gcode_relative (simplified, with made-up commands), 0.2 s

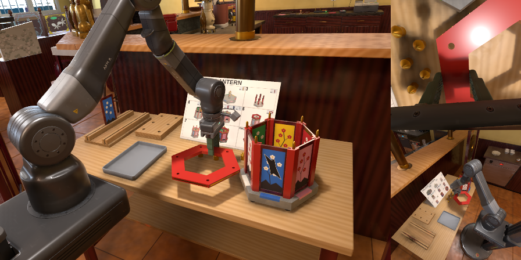R 541 -184 98, 0 0 -100, -99 -12 0, 43. Base. Camera -222 -630 610, 74 51 -44, 54 -84 -7

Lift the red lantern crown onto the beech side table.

G91 G1 X-0.2 Y1.1 Z-41.9 A0.0 B0.0 C0.0 S33.1
